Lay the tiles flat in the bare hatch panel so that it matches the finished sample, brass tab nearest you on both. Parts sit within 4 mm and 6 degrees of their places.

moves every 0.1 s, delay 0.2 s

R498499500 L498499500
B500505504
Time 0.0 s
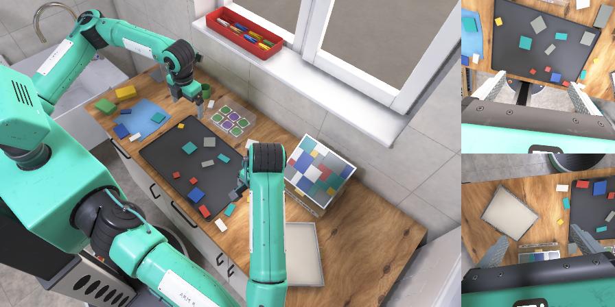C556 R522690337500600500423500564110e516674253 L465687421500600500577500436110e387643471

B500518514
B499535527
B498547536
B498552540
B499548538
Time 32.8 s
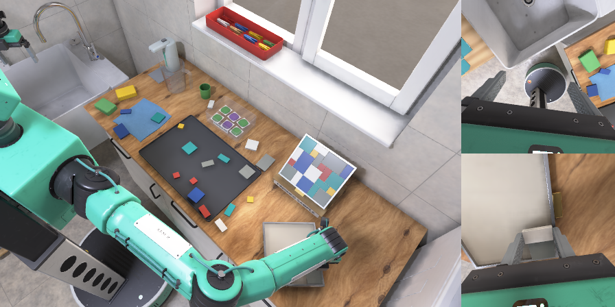C556 R572759311500600500600500499051e495667275 L288693491500600500600500509110e217674443

R500501500
R499501500
R499501499
R499501499
R499501499
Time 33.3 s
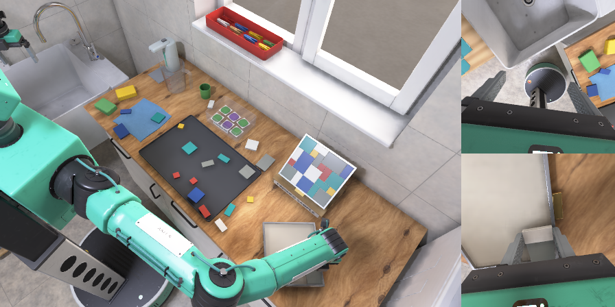C556 R573760311500600500600500499051e495668276 L288693491500600500600500509110e218674443

hold
hold
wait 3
R498499499
hold
R498498500
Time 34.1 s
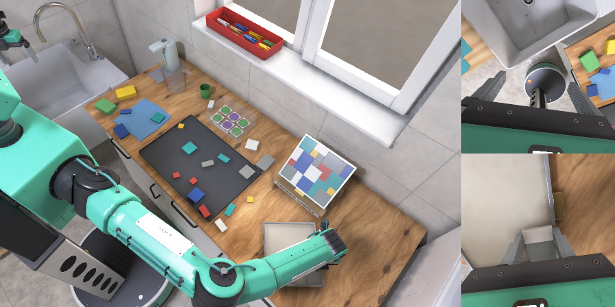C556 R573761311500600500600500499051e495668276 L288693491500600500600500509110e218674443

hold
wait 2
R500499499
hold
R500500499
hold
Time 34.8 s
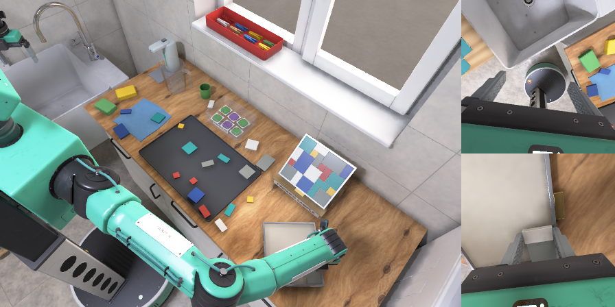C556 R573761311500600500600500499051e495668276 L288693491500600500600500509110e218674443

hold
hold
R500499499500500500514
R500499499500500500507
hold
R499499500
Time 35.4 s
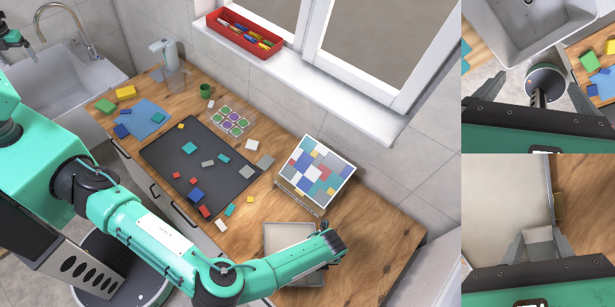C556 R573761311500600500600500499064e496668276 L288693491500600500600500509110e217674443

hold
hold
R499493500
R497487501
R489481507500501499500
R478478515500502500500e489494486
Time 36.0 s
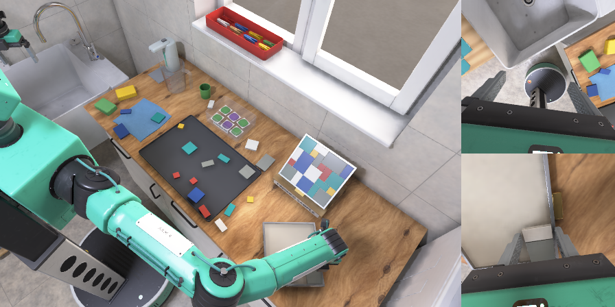C556 R573759311500600500600500499058e495667275 L289693491500600500600500509110e218674443

R467479523500504500500e487493484
R461483529500507500500e488493486
R457489531500509500500
R455492531500509500500
R455494530500509501500
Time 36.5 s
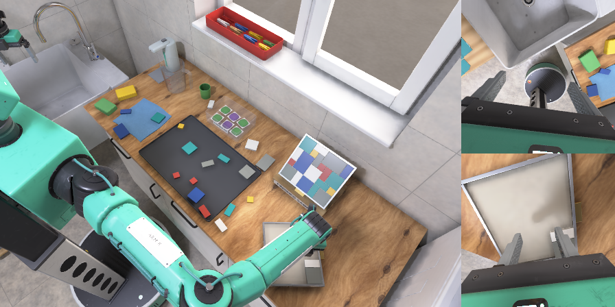C556 R556750323500600500599500490058e489663268 L288693491500600500600500509110e217674443

R456495530501509501504
R455496530501509500500
R454497529500509500497e498500498
R454498528500509501500e500503500
R454498529500510501500e503504502
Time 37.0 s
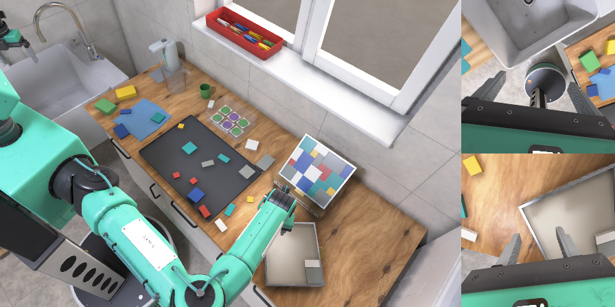C556 R533748339501600500597499474059e486660266 L288693491500600500600500509110e217674443

R453499528500510501500
R453500528501509500500
R453502527501509500500
R454501528500509500505
R454501527500509501500
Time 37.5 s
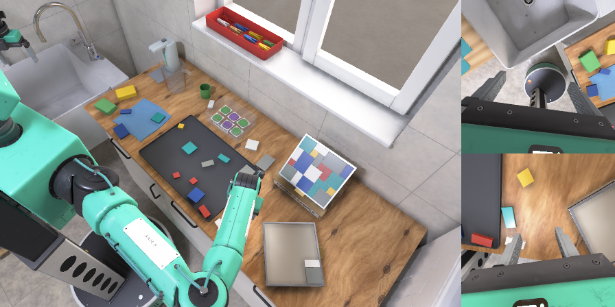C556 R509748354501600500591499458059e489662269 L288693491500600500600500509110e217674443

R453502526500509501500
R453504524500510500497
R453506524500509500500
R453508524500509501500
R455511523500508501500
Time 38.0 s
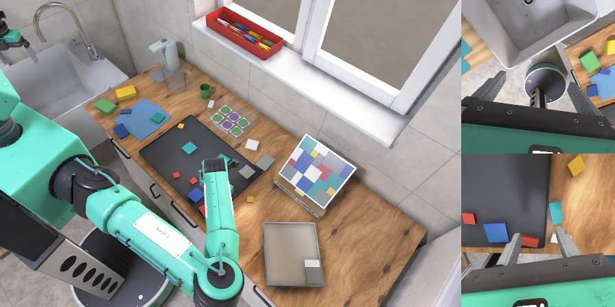C556 R485750368501600499583499444061e498669280 L288693491500600500600500509110e217674443

R460516519501506500500
R469519514501503500500
R482518507
R492514502
R498507499500501500500
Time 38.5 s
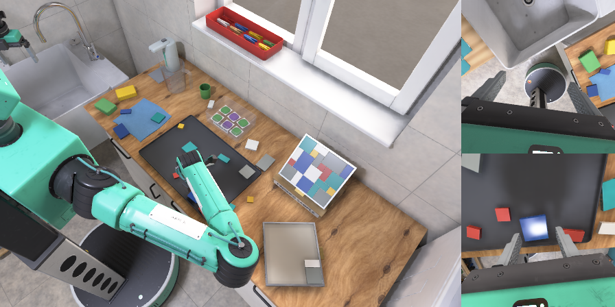C556 R468758377500600500577500437061e506681295 L288694492500600500600500509110e217674443

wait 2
R500500499
hold
R500501499
R500504499
R500507500
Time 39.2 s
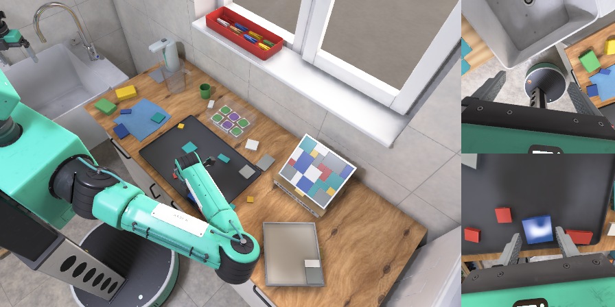C556 R467760377500600500577500436061e506682296 L288694492500600500600500509110e217674443

R500508500
R501506500
R500505500
R500503499500501500500
hold
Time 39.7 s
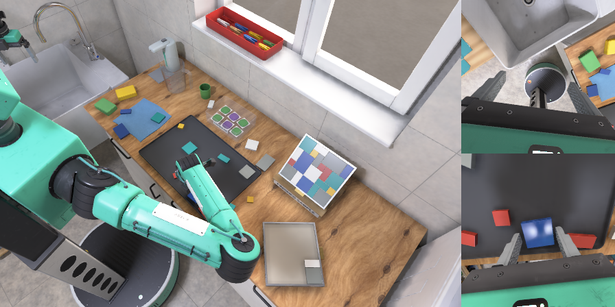C556 R468764377500600500577500436061e507684297 L288694492500600500600500509110e217674443

hold
R500499499500500500485
hold
hold
hold
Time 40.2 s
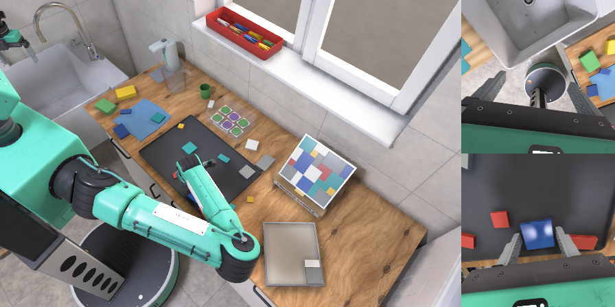C556 R468765377500600499576500435051e507684297 L288694492500600500600500509110e217674443

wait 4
R500500499
hold
hold
R501494499
R503488498
R512480494501499500500
R524476489501497500500
R537477484500494500500
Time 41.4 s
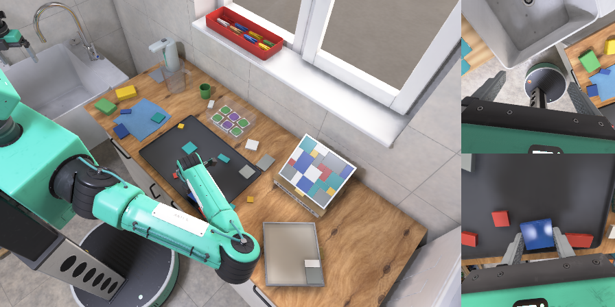C556 R470760376500600500577500436051e506681294 L288694492500600500600500509110e217674443

R546482480500492500500
R550487478500491500500e482479469
R551490476500490500500e482484472
R550492475500490500500
R551492474500490499500
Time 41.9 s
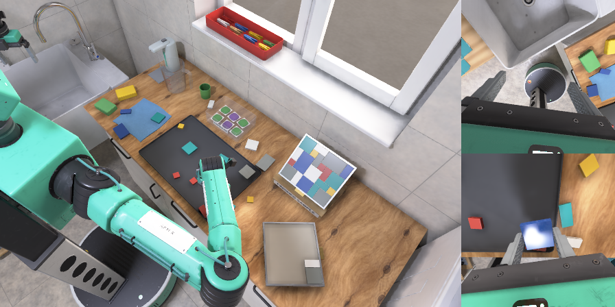C556 R493752367499600500585500447051e497669278 L288694491500600500600500509110e218675443

R550494473500489499500
R550494473500489499500
R550496473500490500500
R549497473500490500500e495499494
R549497473500490499500
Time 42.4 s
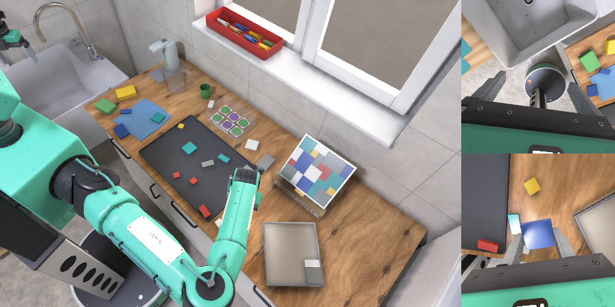C556 R519749353499600500593501464051e491663270 L288693491500600500600500509110e218674443

R549497473500490499500
R549499472500490499500
R549500472500490499500
R549501471500489499500
R548502470500489500500
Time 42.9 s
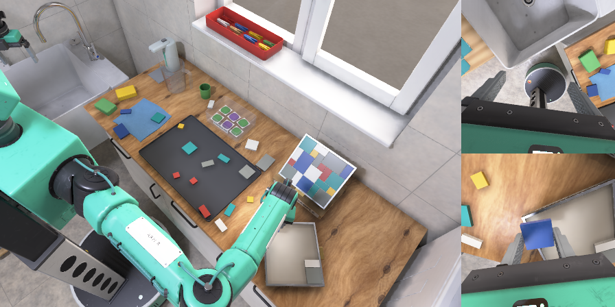C556 R545749339500600500598500481051e490663270 L288693491500600500600500509110e217674443

R547505470499490500500
R545509471499491499500
R538514475500493499500
R529518480500496499500
R516518488500498499500
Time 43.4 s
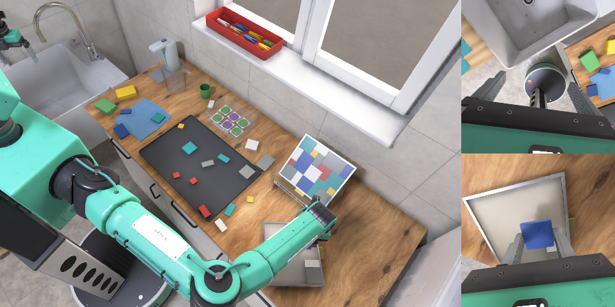C556 R569753325499600500600501498051e495667276 L288693491500600500600500509110e217674443

R505515494
R499508499
hold
hold
hold
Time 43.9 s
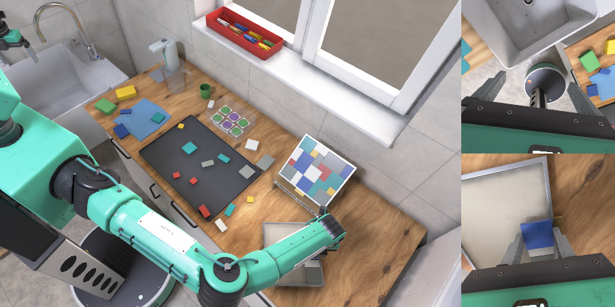C556 R573759321500600500600500500051e498669279 L288693491500600500600500509110e217674443

hold
hold
R499498500
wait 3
R499500499
R499501498
R498502498
R499502498
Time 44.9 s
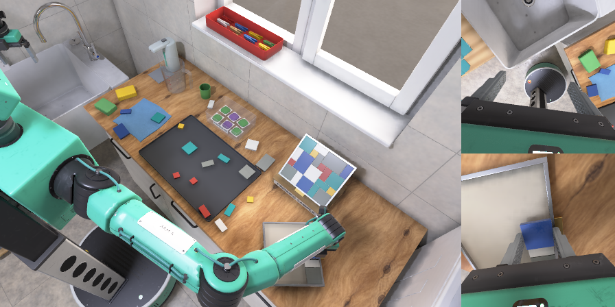C556 R573760321500600500600500499051e498669279 L288693491500600500600500509110e217674443

R499501499
R499501499
hold
R499500499
hold
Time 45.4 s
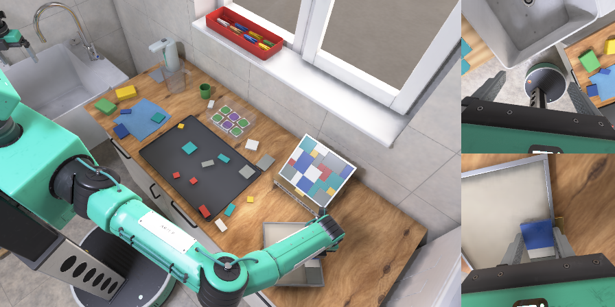C556 R573761321500600500600500499051e498669279 L288693491500600500600500509110e217674443

R499500499
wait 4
R499499499
hold
R499499499500500500514
R499499499500500500507
hold
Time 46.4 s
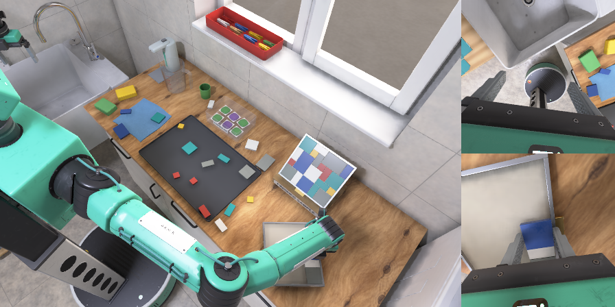C556 R573761321500600500600500500051e498669279 L288693491500600500600500509110e217674443

hold
hold
hold
R499494500
R498488501500499500500
R490481505500497500500e494498491
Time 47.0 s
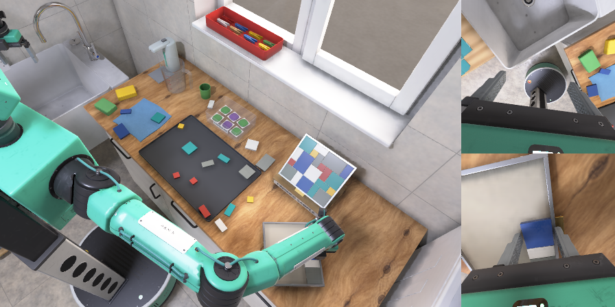C556 R573761321500600500600500500058e498669279 L288693491500600500600500509110e217674443

R480477509500493500500
R469479515500488500500
R462483520500484500500
R458489524500481500500
R457492525500481501500
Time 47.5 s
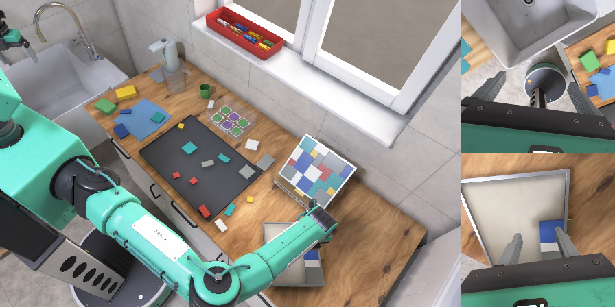C556 R562751327500600500599500515058e493665272 L288693491500600500600500509110e218675443

R456495525500481501500e493498491
R456497524500481501504
R456497524501481500500
R456499523500481501497
R456499524500481501500
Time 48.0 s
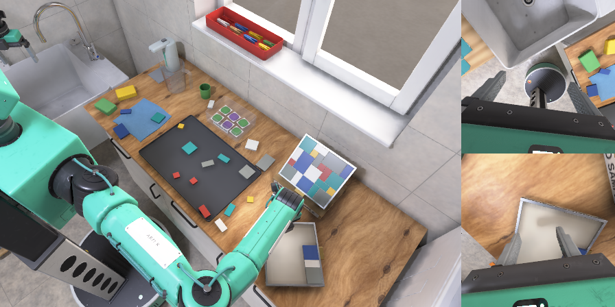C556 R539749340501600500588500548062e489663268 L288693491500600500600500509110e217674443

R456501524500481501500
R456503524500481500500
R457504524501482500500
R458507524501482500500
R459511523500482501500e511511512
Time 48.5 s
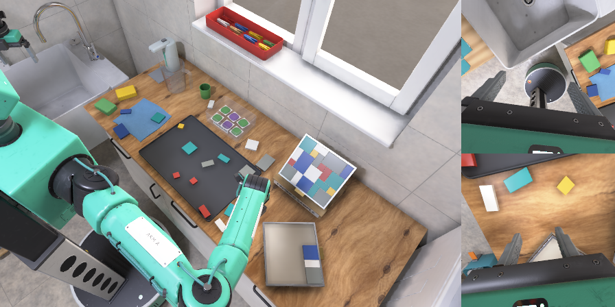C556 R517750353501600500567500575059e490663270 L288693491500600500600500509110e217674443

R465517518500485501500
R474520513500490501500
R485518507500495500500
R494514502
R499507499
